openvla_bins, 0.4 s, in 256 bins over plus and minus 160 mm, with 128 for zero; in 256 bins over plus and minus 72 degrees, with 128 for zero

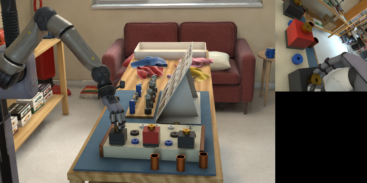R -70 126 1548, 3 95 30, 48 25 -84, 19, tips 13 22 104, 20 53 105, 6 54 105, -8 35 48. Base. Camera 718, -3 -95 -31

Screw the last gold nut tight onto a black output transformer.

128 128 128 130 206 153 12 127 127 129 128 130 129 128 129 129 127 129 128 128 128 128
